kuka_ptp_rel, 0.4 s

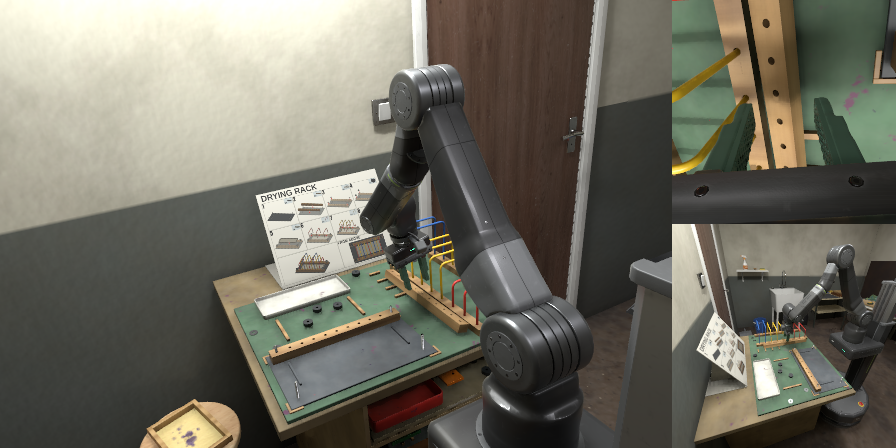R joints 0 44 91 -17 46 12, 555 -111 83, -1 -21 -98, 1 98 -21, 45. Torso joints 459. Base. Camera -362 469 690, 86 -35 -37, -41 -91 -10

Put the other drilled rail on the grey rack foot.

PTP_REL {A1 0.01, A2 0.32, A3 0.14, A4 -0.59, A5 -0.39, A6 -0.15}
